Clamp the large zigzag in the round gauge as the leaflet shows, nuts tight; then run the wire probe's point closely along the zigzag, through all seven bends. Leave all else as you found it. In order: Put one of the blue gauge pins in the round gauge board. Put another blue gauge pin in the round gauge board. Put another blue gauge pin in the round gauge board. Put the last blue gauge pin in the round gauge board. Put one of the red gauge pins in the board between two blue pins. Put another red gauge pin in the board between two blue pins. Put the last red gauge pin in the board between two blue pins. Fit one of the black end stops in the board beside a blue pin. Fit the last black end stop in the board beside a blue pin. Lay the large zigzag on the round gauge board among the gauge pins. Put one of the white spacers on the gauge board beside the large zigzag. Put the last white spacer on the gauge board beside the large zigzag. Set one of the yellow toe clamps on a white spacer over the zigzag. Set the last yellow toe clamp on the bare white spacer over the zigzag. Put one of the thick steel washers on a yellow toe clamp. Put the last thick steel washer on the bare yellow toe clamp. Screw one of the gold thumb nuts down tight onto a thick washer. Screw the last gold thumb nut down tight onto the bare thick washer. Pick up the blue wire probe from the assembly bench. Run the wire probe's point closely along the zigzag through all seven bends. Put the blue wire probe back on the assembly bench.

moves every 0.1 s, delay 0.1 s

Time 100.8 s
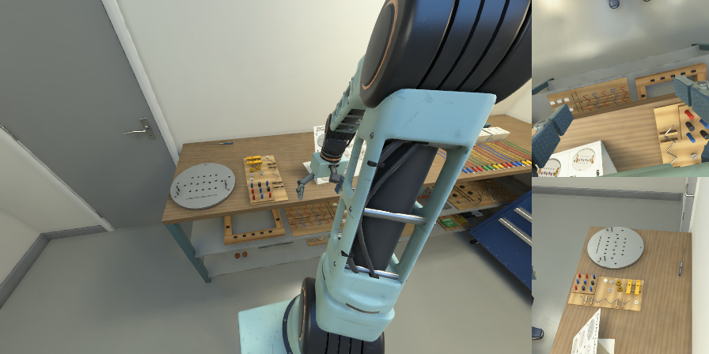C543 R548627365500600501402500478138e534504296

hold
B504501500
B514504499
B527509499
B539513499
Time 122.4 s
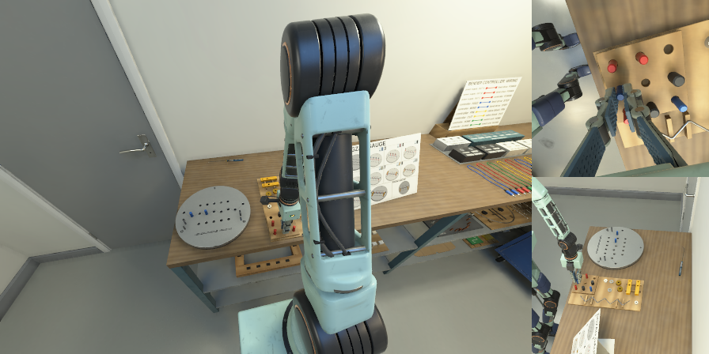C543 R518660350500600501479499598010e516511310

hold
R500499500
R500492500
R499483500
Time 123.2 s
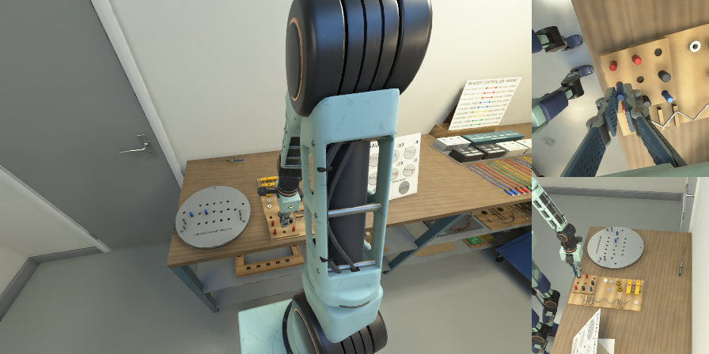C543 R514647351500600501479499598010e517506300

R456492516
R452498518
R450500518e482509513
R449500518
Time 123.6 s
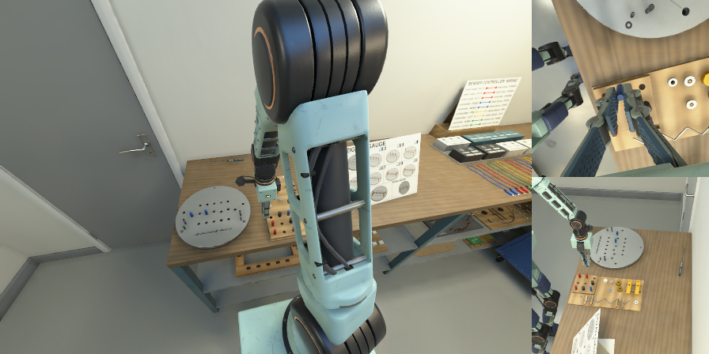C543 R495644357500600500479500598010e510508300

R450500518
R449500518
R449501519
R450501518
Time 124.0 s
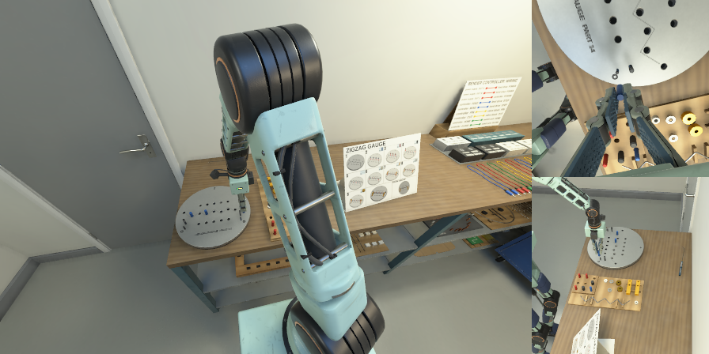C543 R472644365500600500479500598010e500513306

R451502518
R454505517
R464516513
R477526508
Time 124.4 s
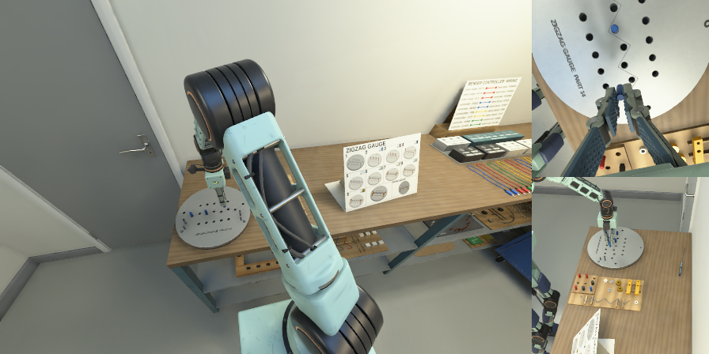C543 R452645372500600500480501598010e488522311

R489526504
R498519502
R501510500
hold
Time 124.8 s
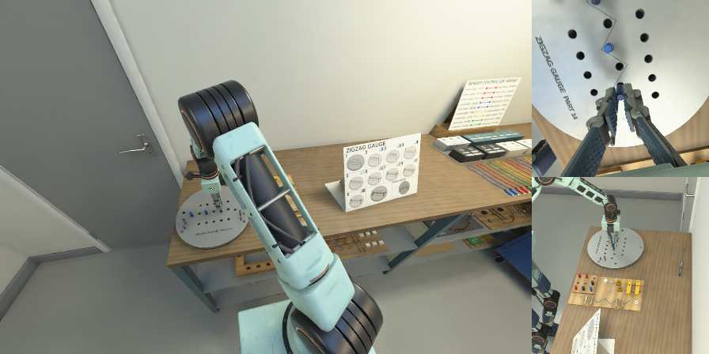C543 R447655374500600500480500598010e483529316

hold
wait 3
R500501500
R500504500
R500505500
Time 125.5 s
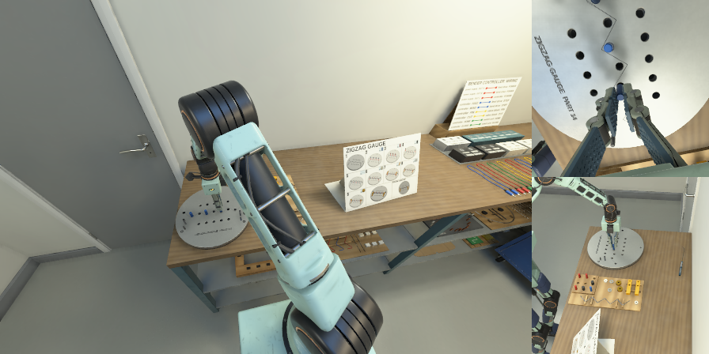C543 R447656374499600500480500598010e483529316

R500505501
R500506500
R500506500
R500506500
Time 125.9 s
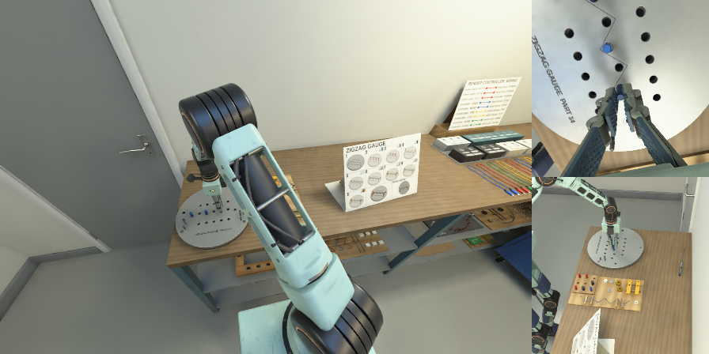C543 R447658374499600500480500598010e482531317

R500505500
R500504500500500500512
hold
hold
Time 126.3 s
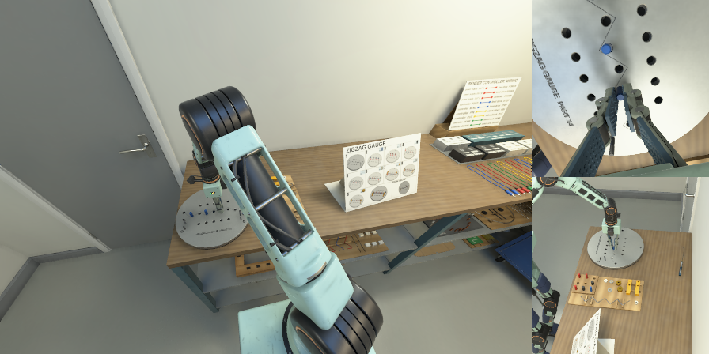C543 R447661374499600500480500598018e481532318

hold
hold
hold
R500491500
R502481500
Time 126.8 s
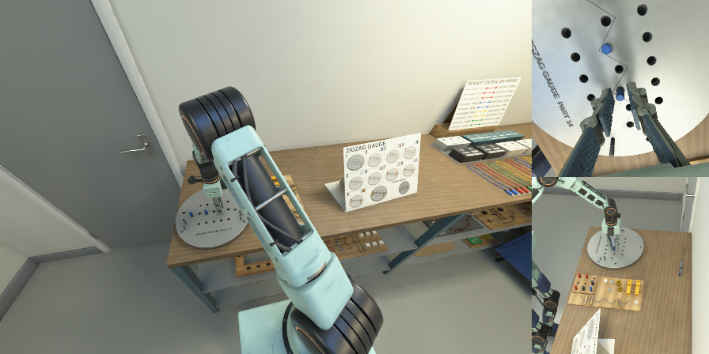C543 R447660374499600500480500598022e481532318

R510475499
R521477499
R535485499
R546495497
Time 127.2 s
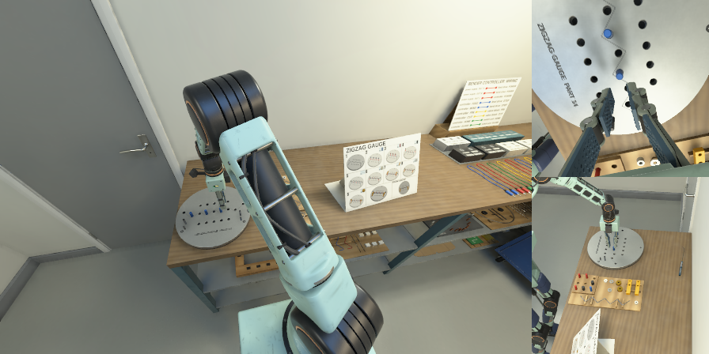C543 R454650374499600501480499598022e486525314

R552499497
R552500497
R552500498
R553500498
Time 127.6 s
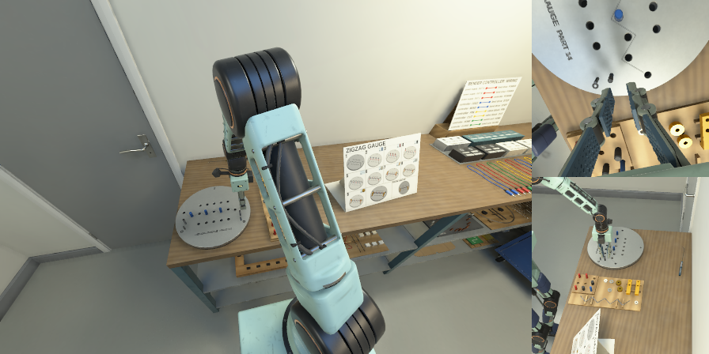C543 R476650373499600501479499598022e497519313

R554500497
R553500497
R553500497
R552500498
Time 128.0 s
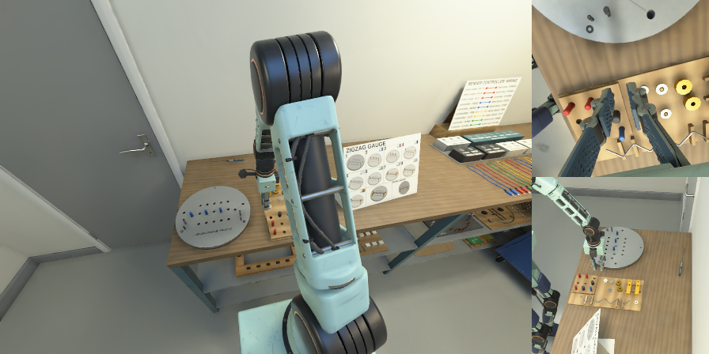C543 R500650372499600501479499598022e508515313

R551501498
R545503498
R530507498
R516510499
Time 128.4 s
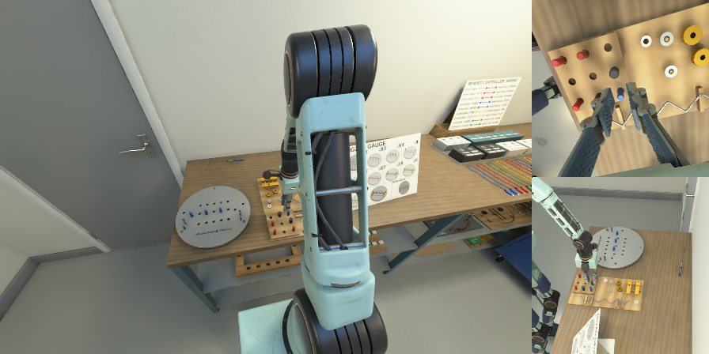C543 R521651372499600501479499598022e517514314

R506507500
hold
hold
hold
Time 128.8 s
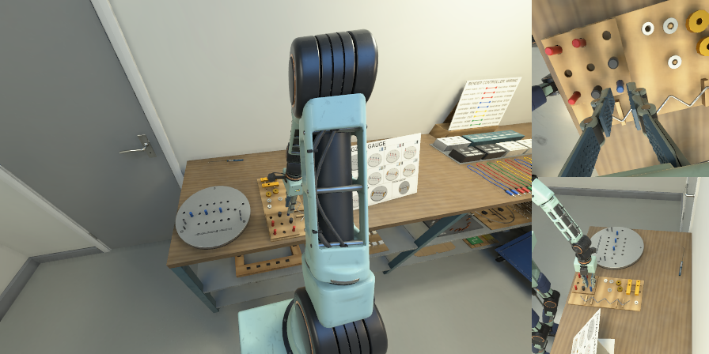C543 R524653371500600500479499598022e519515316

R500507500
R500514500
R500516500
R500513500
